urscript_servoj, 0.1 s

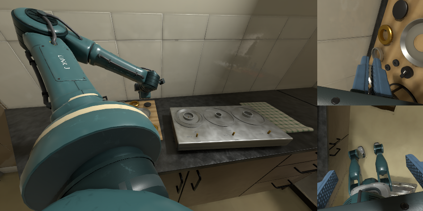R joints 140 21 -97 70 -47 115 -124, 403 -107 479, 0 0 -100, 0 -100 0, 110. L joints 26 127 -45 133 53 -82 22, 253 604 220, 6 83 -56, -21 -54 -82, 6. Torso joints 404. Base. Head 60 34. Camera 73 77 491, 41 72 -56, 87 -50 0
servoj([2.4504, 0.3583, -1.6988, 1.2151, -0.8278, 2.0105, -2.1652]) # right
rq_move(0) # right
servoj([0.4519, 2.2251, -0.7780, 2.3231, 0.9295, -1.4265, 0.3862]) # left
rq_move(240) # left
set_torso([0.404])
set_base([0.000, 0.000, 0.0000])
set_head([1.0508, 0.5992])

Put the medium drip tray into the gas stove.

servoj([2.4508, 0.3573, -1.6989, 1.2132, -0.8284, 2.0114, -2.1663]) # right
servoj([0.6111, 2.1906, -0.9681, 2.3419, 0.8661, -1.4003, 0.3668]) # left
rq_move(236) # left
set_base([0.000, 0.000, 0.0003])
